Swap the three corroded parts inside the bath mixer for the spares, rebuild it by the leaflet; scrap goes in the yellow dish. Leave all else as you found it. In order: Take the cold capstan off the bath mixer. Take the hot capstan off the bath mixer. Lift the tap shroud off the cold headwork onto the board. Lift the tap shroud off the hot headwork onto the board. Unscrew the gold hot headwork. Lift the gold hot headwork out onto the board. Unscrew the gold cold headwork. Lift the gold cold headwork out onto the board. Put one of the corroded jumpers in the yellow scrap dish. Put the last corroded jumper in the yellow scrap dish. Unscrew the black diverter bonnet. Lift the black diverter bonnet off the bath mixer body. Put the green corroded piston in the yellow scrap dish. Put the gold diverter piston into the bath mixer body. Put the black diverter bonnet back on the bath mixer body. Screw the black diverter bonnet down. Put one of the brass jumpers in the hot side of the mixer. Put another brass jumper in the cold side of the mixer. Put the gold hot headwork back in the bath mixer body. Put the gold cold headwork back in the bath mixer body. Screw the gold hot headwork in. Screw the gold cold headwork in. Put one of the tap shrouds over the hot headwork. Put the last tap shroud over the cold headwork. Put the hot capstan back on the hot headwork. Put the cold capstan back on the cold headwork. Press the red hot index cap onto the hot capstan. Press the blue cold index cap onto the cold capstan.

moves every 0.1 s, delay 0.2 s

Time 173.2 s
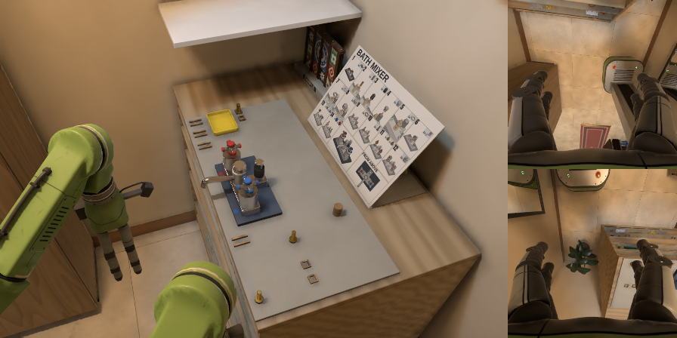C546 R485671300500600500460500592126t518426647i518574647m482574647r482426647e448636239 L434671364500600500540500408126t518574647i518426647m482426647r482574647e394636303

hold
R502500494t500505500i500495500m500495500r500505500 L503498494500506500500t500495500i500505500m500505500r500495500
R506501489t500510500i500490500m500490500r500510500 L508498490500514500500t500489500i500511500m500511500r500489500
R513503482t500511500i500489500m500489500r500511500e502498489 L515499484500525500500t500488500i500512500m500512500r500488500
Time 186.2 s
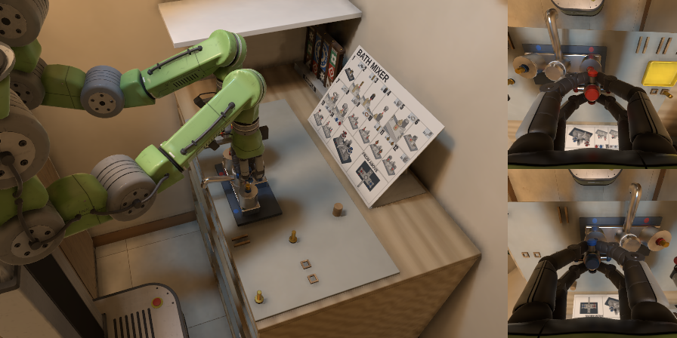C546 R498677417501600501465499594005t518489646i518511646m482510646r482489646e441637370 L487676462500600500467500594005t518510646i518490646m482489646r482510646e413637447

R504500456 L510501535
R504510452 L510514535
R503518453 L508523529
R503523457e489509483 L506528523e505509506
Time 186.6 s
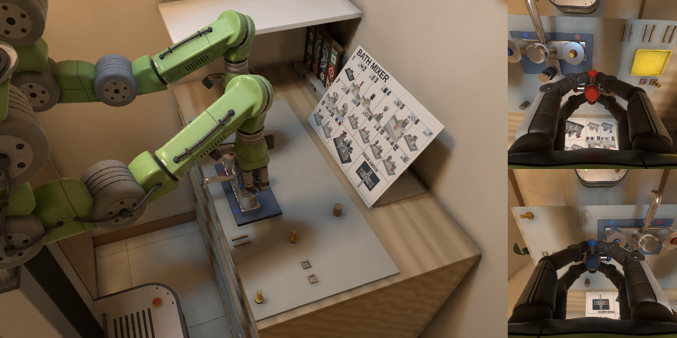C546 R500678399500600501466500594005t518489646i518511646m482510646r482489646e437637362 L491679477499600499467500594005t518510646i518490646m482489646r482510646e420635453

R503525463499501500500e494503492 L504529517e503513506
R502526469 L502529511
R501527475 L501527508
R501526480 L501524505
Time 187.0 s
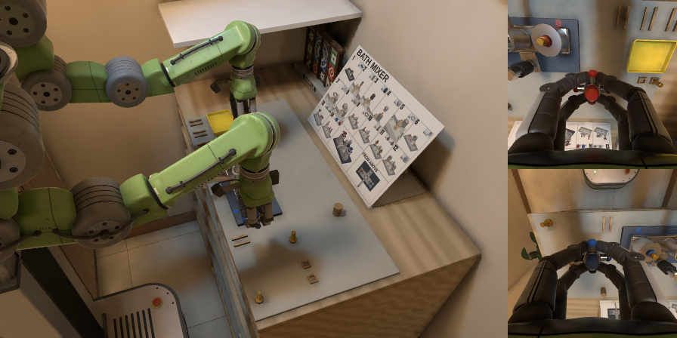C546 R502687385500600500467500594005t518489646i518511646m482510646r482489646e432640355 L493690483499600499467500594005t518510646i518490646m482489646r482510646e423640457

R501525484 L500522503
R500523488 L499521502
R500521491 L499518502
R499519493 L499516501
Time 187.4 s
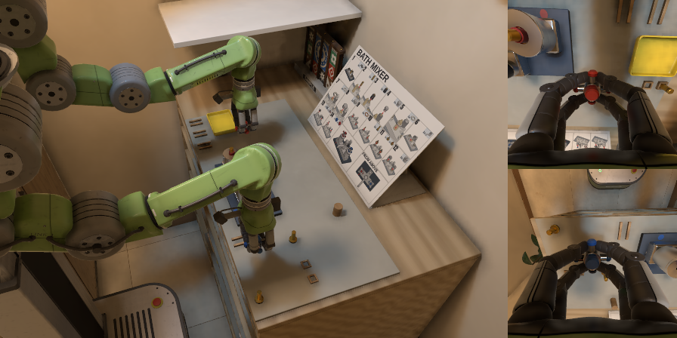C546 R503698378500600500467500594005t518489646i518511646m482510646r482489646e430645353 L494700485499600500467500594005t518510646i518490646m482489646r482510646e423644457

R499517495 L499515500
R500515497 L499514500
R500514498 L499512500
R499514498 L499512501
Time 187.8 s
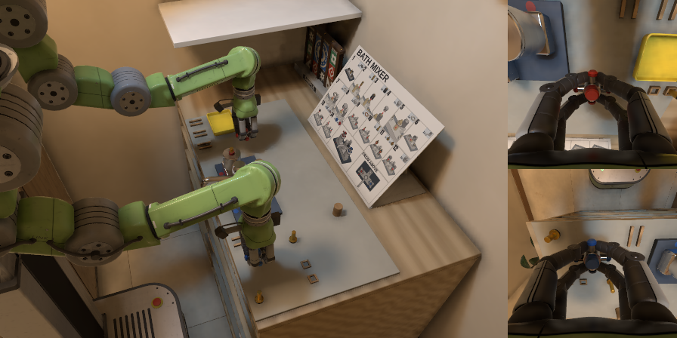C546 R503706376500600500467500594005t518489646i518511646m482510646r482489646e429649353 L494707486499600500467500594005t518510646i518490646m482489646r482510646e422647457

R499512498 L499512500
R499511499 L500511500
R499511499 L499510500
R499511499 L499509499
